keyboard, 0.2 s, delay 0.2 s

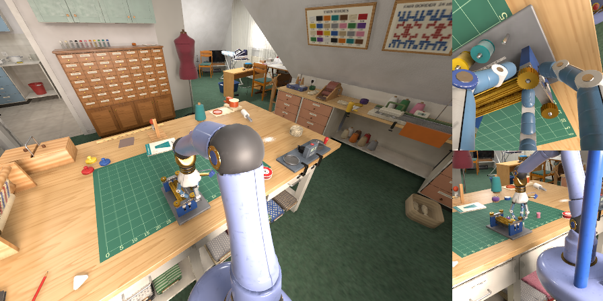R -146 584 465, 0 100 0, -38 0 -92, 32, tips 0 -24 146, 21 12 146, -21 13 146. Camera 690, 0 60 80, 100 0 0

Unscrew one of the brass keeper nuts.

> e22 z3 thumb 0 -1 1 middle 0 0 1
